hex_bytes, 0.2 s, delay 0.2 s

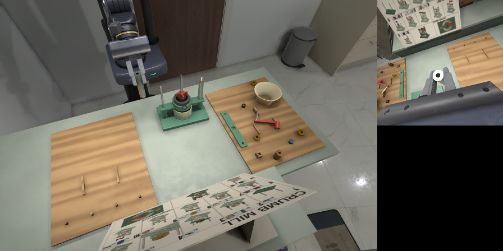R -150 441 478, 23 71 -66, -95 0 -33, 18. Base. Camera 1582, 0 82 58, 100 0 0

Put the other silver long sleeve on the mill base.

75268E76C884806763E49800800800
